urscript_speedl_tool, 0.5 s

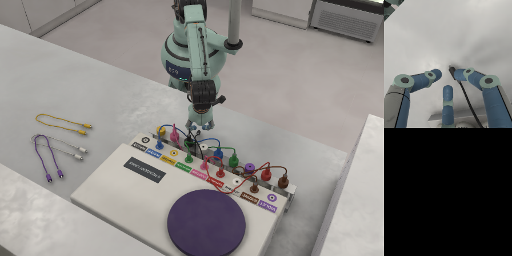R 35 969 1006, -2 93 38, 4 38 -93, 24, tips 0 -20 146, 17 10 147, -17 10 147. Base. Camera 1027, 1 70 71, 100 -1 0

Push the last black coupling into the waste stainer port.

speedl(in_tool([0.000, 0.013, 0.032, -0.14, 0.07, 0.19]), a=5)
rq_move(212)
set_thumb([0.000, 0.000, 0.000])
set_index([0.000, 0.000, 0.000])
set_middle([0.000, 0.000, 0.000])
set_base([0.000, 0.000, 0.000])
